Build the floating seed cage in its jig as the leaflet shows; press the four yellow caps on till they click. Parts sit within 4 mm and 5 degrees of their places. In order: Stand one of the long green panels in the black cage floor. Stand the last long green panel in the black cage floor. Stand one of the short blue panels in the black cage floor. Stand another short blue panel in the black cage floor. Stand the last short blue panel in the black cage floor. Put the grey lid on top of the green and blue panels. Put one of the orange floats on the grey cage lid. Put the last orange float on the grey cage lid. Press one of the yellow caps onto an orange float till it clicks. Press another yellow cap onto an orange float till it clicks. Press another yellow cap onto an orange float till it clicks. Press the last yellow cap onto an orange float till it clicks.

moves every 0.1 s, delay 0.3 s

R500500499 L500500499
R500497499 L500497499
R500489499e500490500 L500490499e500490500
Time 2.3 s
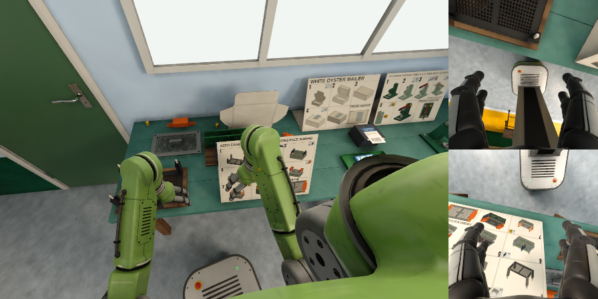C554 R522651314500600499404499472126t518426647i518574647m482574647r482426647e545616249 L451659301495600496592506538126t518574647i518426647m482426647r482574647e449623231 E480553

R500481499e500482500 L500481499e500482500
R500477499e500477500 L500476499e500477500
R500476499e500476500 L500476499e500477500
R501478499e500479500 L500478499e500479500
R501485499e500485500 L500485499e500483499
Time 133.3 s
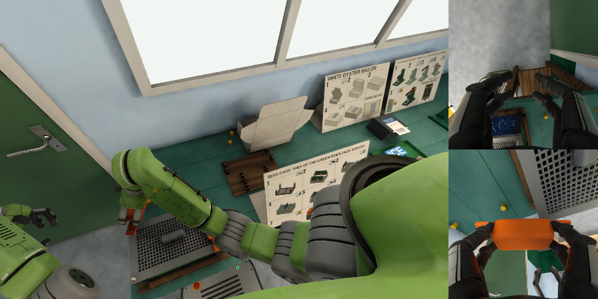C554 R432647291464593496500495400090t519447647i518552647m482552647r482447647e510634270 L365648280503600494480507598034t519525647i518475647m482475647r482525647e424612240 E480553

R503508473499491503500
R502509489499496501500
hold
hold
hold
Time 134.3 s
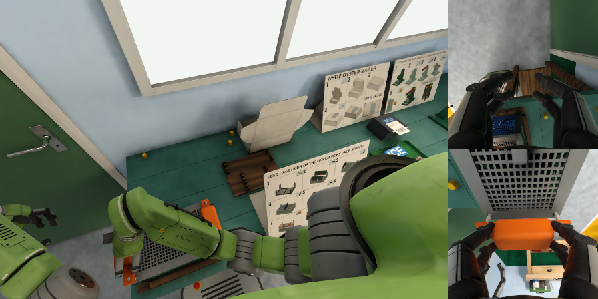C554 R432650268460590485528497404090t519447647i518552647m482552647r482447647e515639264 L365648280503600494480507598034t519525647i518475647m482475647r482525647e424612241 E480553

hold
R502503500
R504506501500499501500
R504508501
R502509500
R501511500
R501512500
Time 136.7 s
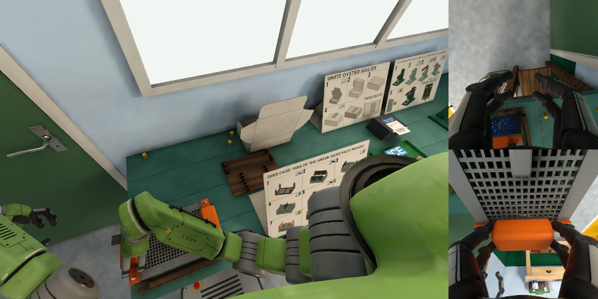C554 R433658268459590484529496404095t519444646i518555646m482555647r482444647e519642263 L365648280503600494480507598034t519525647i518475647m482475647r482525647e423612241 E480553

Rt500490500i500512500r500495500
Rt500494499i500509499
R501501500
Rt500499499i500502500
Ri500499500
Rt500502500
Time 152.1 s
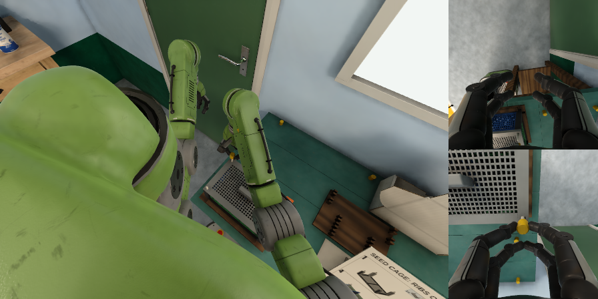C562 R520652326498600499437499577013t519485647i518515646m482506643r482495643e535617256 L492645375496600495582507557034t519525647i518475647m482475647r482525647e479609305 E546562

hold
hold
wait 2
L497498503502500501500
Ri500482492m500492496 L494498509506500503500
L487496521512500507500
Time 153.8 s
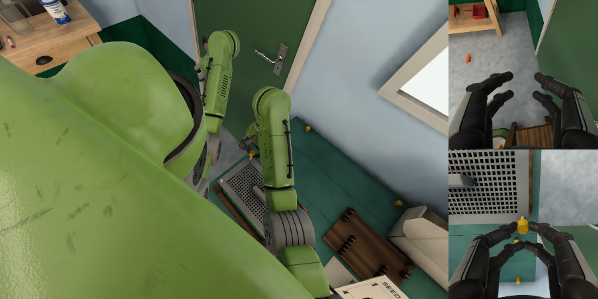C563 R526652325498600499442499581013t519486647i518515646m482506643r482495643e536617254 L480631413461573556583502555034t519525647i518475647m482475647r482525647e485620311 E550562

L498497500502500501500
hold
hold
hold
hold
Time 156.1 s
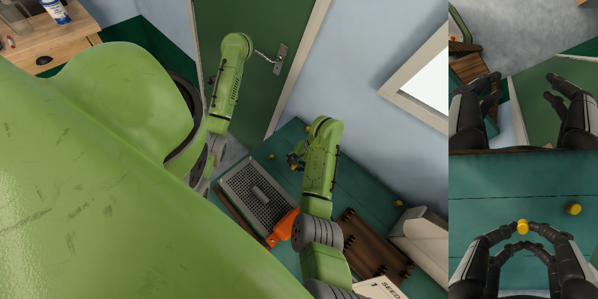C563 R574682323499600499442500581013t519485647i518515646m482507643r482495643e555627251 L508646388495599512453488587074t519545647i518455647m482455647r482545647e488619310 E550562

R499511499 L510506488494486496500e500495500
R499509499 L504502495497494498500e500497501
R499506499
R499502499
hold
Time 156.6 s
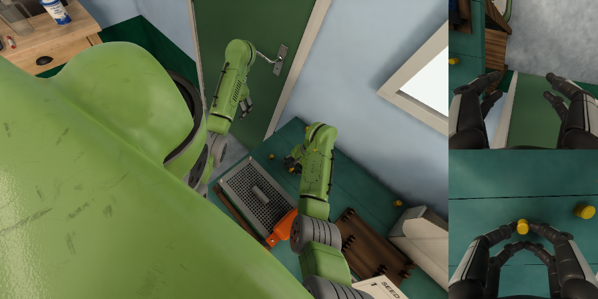C563 R574689323499600499442500581013t519485646i518515646m482507643r482495643e555628250 L514652381506600497421507562074t519545647i518455647m482455647r482545647e488615308 E550562

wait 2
Rt500506497i500491497m500496498r500503498
Rt500499500i500499500m500499500r500501500
Ri500501500m500501500r500499500
Rt500499500i500502500m500502500r500499500
Rt500498500i500502500m500502500r500498500
Rt500497500i500503500m500503500r500497500
Rt500492500i500509500m500511502r500487502
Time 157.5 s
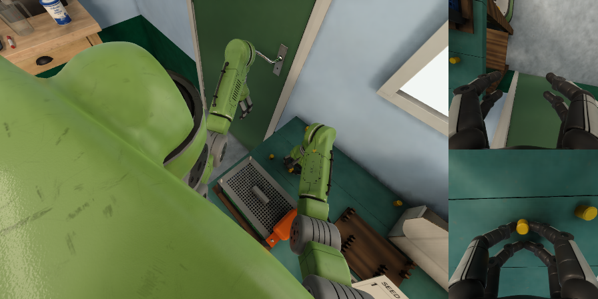C563 R574689324499600500441500581016t518484647i518516647m482508644r482493643e555628250 L514652381506600497422507562074t519545647i518455647m482455647r482545647e488615309 E550562

Rt500492500i500512500m500514502r500485502
Rt500492500i500512500m500513502r500486502
Rt500497500i500510500r500491502
Rm500505501
Rt500501500
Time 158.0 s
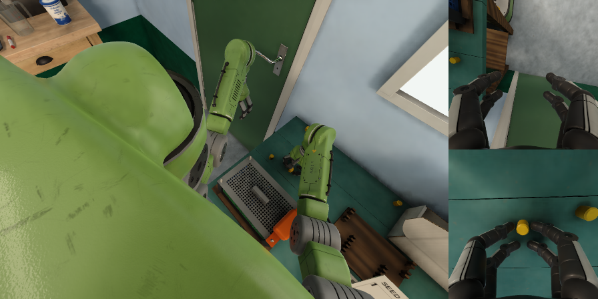C563 R574689323499600499442500581033t518476647i518524646m482519645r482481645e555628250 L514652381506600497422507562074t519545647i518455647m482455647r482545647e488615309 E550562

Ri500501500
Ri500496500
Ri500494500r500498500
hold
hold
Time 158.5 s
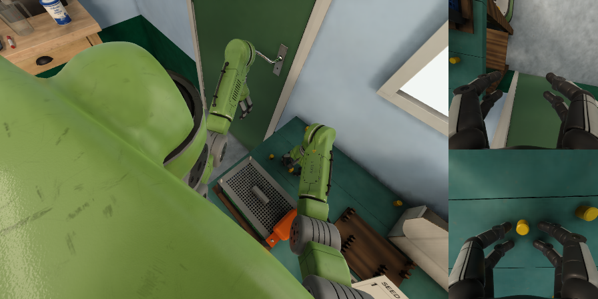C563 R574689323499600499442500581041t518474647i518531646m482525646r482476647e555628250 L514652381506600497422507562074t519545647i518455647m482455647r482545647e488615309 E550562

R500493499t500494500i500505500m500508500r500493500
R501485499t500488500i500511500m500515500r500488500
R502471497500498500500t500484500i500516500m500518500r500484500
R503459492500494500500t500482500i500518500m500518500r500482500
R509452477500482500500t500482500i500519500m500518500r500481500
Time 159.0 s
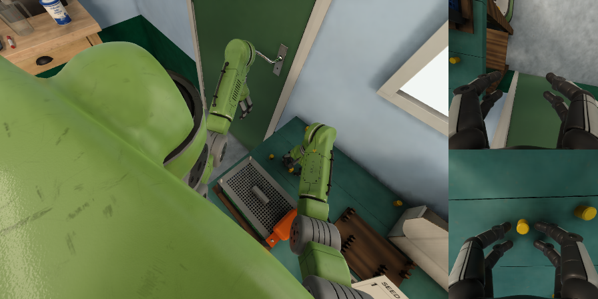C563 R574686324499600500442500581045t518469647i518530646m482531646r482470647e555628250 L514652381506600497422507562074t519545647i518455647m482455647r482545647e488615308 E550562

R515451463499472500500t500482500i500519500m500518500r500481500
R516457458499468501500t500482500i500519500m500518500r500482500
R516462459499468501500i500513500
R515465461499469500500t500493500
R513461466498473500500 L500499499
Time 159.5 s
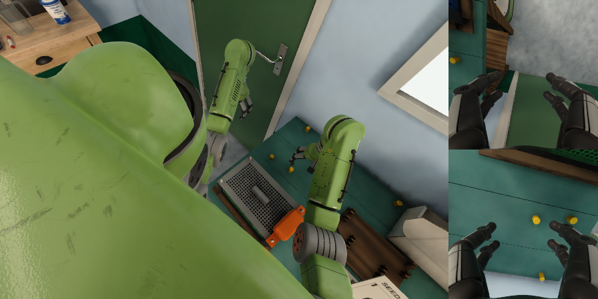C563 R581661307499600501414499550106t519439647i518560647m482561647r482440647e557626243 L514652381506600497422507562074t519545647i518455647m482455647r482545647e488615309 E550562

R510462473498479500500
R505475485498488500500t500501500
R502490494499495500500
R501497498
hold
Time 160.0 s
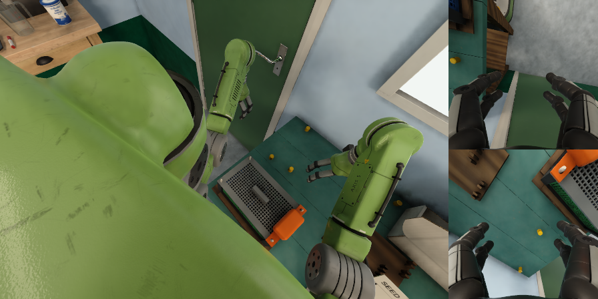C563 R587645294499600500401499516114t519435647i518564647m482564647r482436647e556611232 L514652381506600497422507562074t519545647i518455647m482455647r482545647e488615309 E550562

hold
hold
hold
hold
E489499
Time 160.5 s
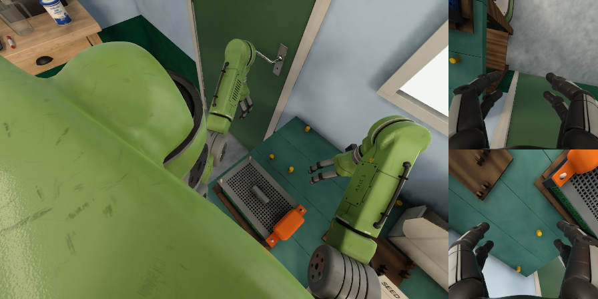C563 R587644293499600499401499515113t519436647i518564647m482564647r482436647e556610232 L514652381506600497422507562074t519545647i518455647m482455647r482545647e488615309 E550562

E464498
E430497
E397496
E375495
E369495
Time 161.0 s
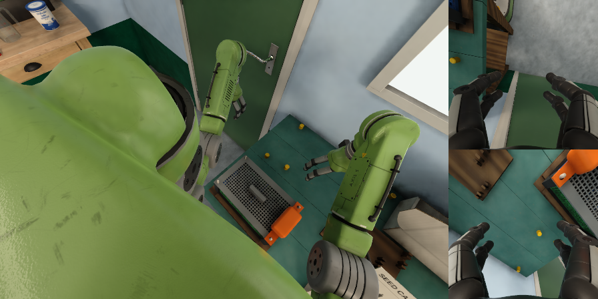C562 R579644304499600499400499503113t519436647i518564647m482564647r482436647e556610239 L496652382507600498415507552074t519545647i518455647m482455647r482545647e479615307 E543562

E379495
E404496
E439498
hold
hold
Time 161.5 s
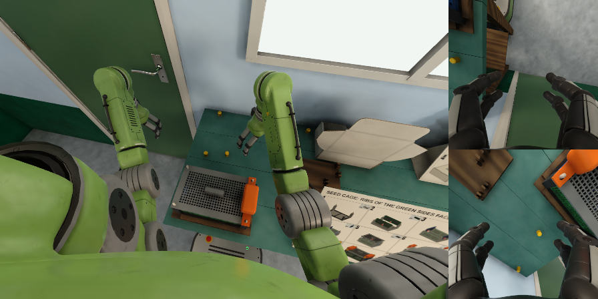C561 R520645336500600499418499442113t519436647i518564647m482564647r482436647e540610271 L407652349507600502401507490074t519545647i518455647m482455647r482545647e438616279 E506560

hold
hold
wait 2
B500501500
B497505503
B492512508
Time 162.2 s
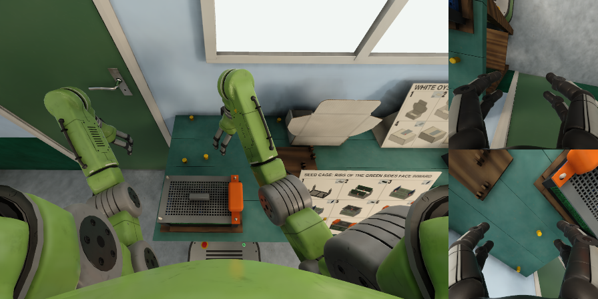C561 R509645338500600499425499434113t519436647i518564647m482564647r482436647e536610275 L395652338506600503402507480074t519545647i518455647m482455647r482545647e433616272 E500560

B486521514
R496498496 B480530520
B475538525
B471545529
B467550532
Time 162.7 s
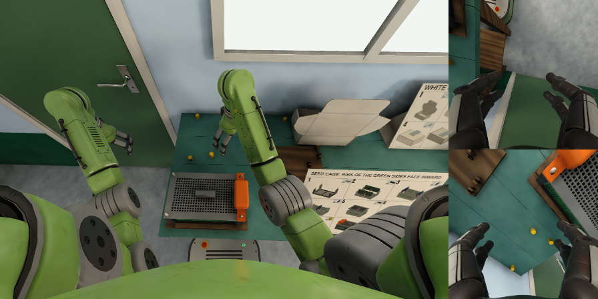C561 R508645337500600499425499434113t519436647i518564647m482564647r482436647e537610274 L394652338506600503402506480074t519545647i518455647m482455647r482545647e434616273 E500560

B464553534
B463555536
B462556537
B463554536
B465552534
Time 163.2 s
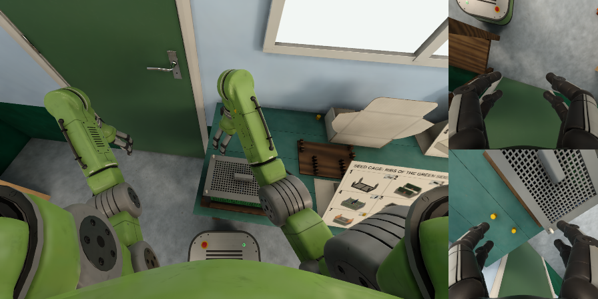C561 R508645337500600499425499434113t519436647i518564647m482564647r482436647e536610274 L395652338506600503402507480074t519545647i518455647m482455647r482545647e433616271 E500560

B468548531
B472542528
B477534523
B482527518
L504498500500500501500 B488518512
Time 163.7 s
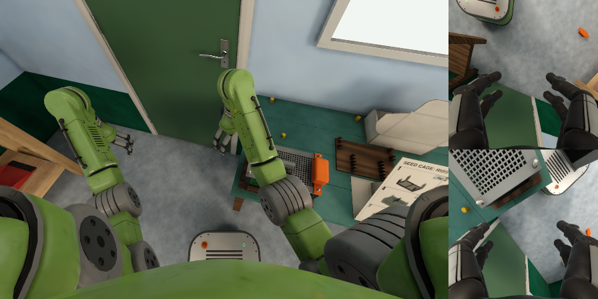C561 R510645338501600499425500434113t519436647i518564647m482564647r482436647e540611276 L396653339507600503402507480074t519545647i518455647m482455647r482545647e437616275 E500560

B495509506
B501503504
B506504508
B512507515
B518511522
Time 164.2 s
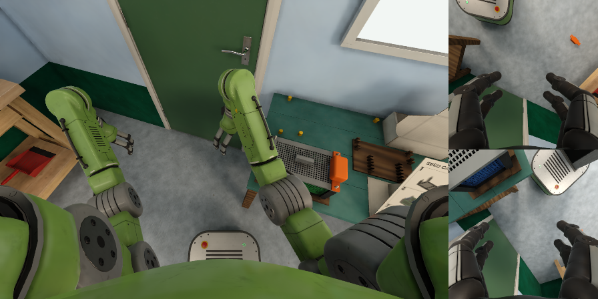C561 R509645338500600499425500434113t519436647i518564647m482564647r482436647e536611275 L396652339506600503402506480074t519545647i518455647m482455647r482545647e434616273 E500560

B523515530
B528520538
B533523544
B538526550
B541529556
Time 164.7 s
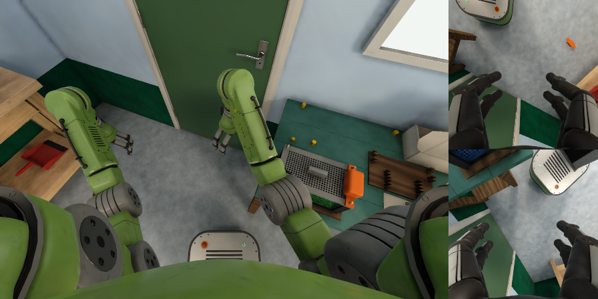C561 R508645338500600499425499434113t519436647i518564647m482564647r482436647e535611276 L395652339506600503402506480074t519545647i518455647m482455647r482545647e433616273 E500560

B545532561
B548535565
B551537569
B553538572
B555540576
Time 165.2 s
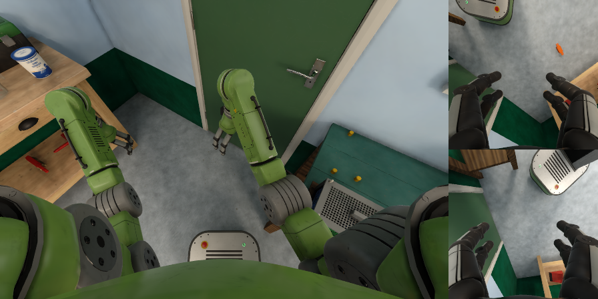C561 R508645338500600499425499434113t519436647i518564647m482564647r482436647e535610275 L394652339506600503402506480074t519545647i518455647m482455647r482545647e432616272 E500560

B557542578
B558542579
B558542579
B557542578
B556542576
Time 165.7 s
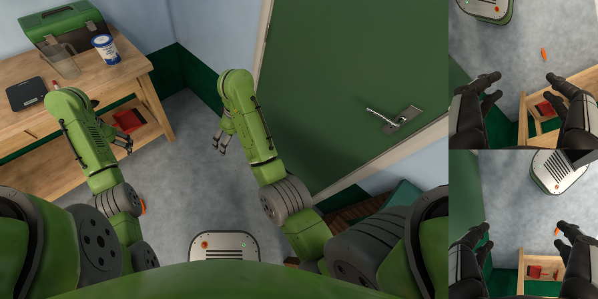C561 R508645338500600499425499434113t519436647i518564647m482564647r482436647e539610270 L395652338506600503402506480074t519545647i518455647m482455647r482545647e436616270 E500560

B555541575
B553539573
B551537570
B548535566
B545532561
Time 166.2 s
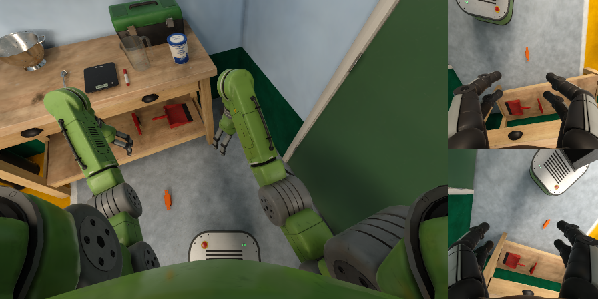C561 R508645337500600499425499434113t519436647i518564647m482564647r482436647e536610274 L395652338506600503402507480074t519545647i518455647m482455647r482545647e433616271 E500560

B542529557
B538526551
B533523545
B528519538
B524516531
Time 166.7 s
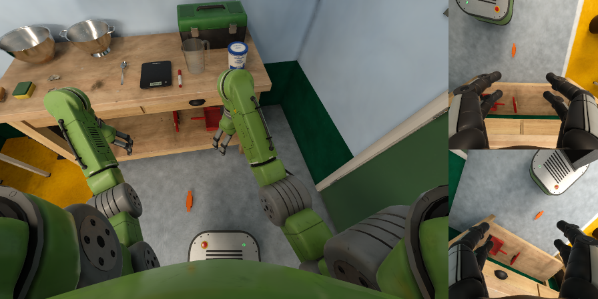C561 R509645337500600499425499434113t519436647i518564647m482564647r482436647e538610271 L395652338506600503402507480074t519545647i518455647m482455647r482545647e436616270 E500560

L502498498 B519512524
B513508517
B507504509
hold
hold
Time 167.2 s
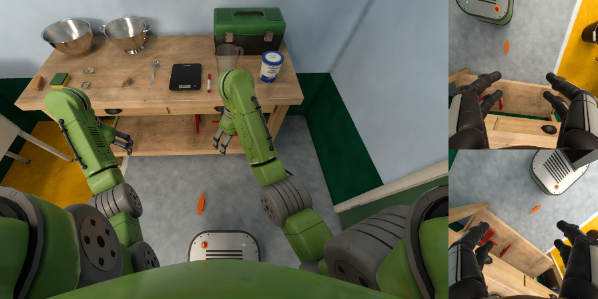C561 R509645337500600499425499434113t519436647i518564647m482564647r482436647e537610274 L395653338506600503402507480074t519545647i518455647m482455647r482545647e434616271 E500560

hold
hold
hold
hold
R501501499 L501501499
